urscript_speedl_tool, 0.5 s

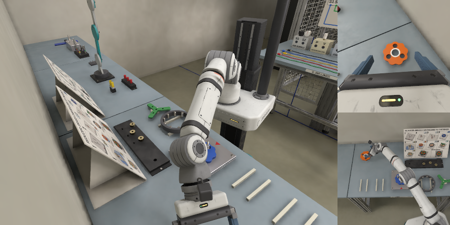R 71 501 188, 18 68 -71, -97 0 -25, 110. Camera 619, -3 56 82, 100 4 0

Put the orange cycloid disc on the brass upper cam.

speedl(in_tool([-0.070, 0.004, 0.116, -0.03, 0.03, 0.02]), a=5)
rq_move(0)
